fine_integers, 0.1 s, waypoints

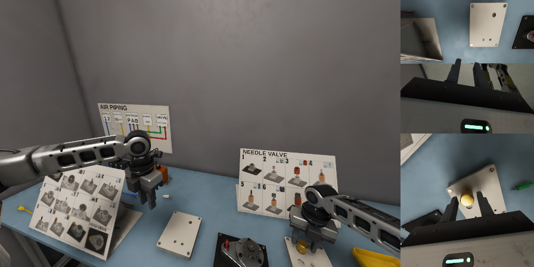R 569 -111 52, 0 0 -100, 0 -100 0, 44. L 329 359 213, 0 0 -100, 0 -100 0, 30. Base. Camera 121 46 565, 82 47 -33, 49 -87 0
56879,-11060,5224,-31412,25,-3,4350,32908,35919,21284,-31392,-18,-14,2951,0,0,0

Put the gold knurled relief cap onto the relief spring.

56945,-11036,5239,-31403,16,-22,350,32881,35880,21281,-31386,-69,-1,2871,1,-2,-5
